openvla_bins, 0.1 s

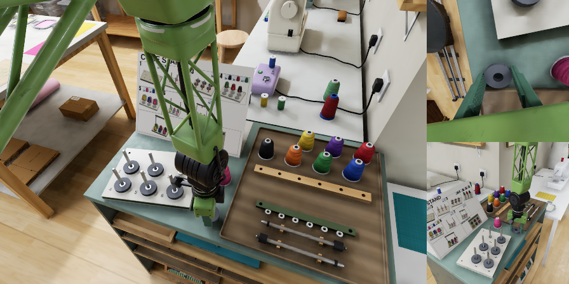R -11 205 719, 6 68 73, 10 -73 67, 50. Camera 683, -6 -68 -73

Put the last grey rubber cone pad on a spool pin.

127 120 120 128 128 128 98
